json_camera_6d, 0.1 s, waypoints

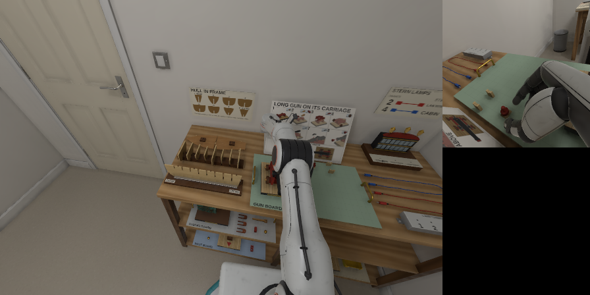R 455 72 939, 71 44 55, 12 69 -71, 18, tips 21 39 176, 22 94 178, 9 61 105, -14 57 94, -30 56 85. Base. Camera 1538, 0 -72 -70
{"arm": {"position": [0.455, 0.072, 0.939], "rotation": [0.696, -0.568, -0.440, 0.118, 0.694, -0.710], "gripper": 0.018, "thumb": [0.021, 0.039, 0.176], "index": [0.022, 0.094, 0.178], "middle": [0.009, 0.061, 0.105], "ring": [-0.014, 0.057, 0.094], "little": [-0.030, 0.056, 0.085]}, "base": [0.000, 0.000, 0.000]}

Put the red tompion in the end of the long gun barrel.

{"arm": {"position": [0.480, 0.086, 0.947], "rotation": [0.699, -0.573, -0.427, 0.130, 0.690, -0.712], "gripper": 0.019, "thumb": [0.021, 0.039, 0.176], "index": [0.021, 0.094, 0.178], "middle": [0.009, 0.062, 0.106], "ring": [-0.014, 0.057, 0.093], "little": [-0.030, 0.056, 0.084]}, "base": [0.001, 0.000, 0.000]}
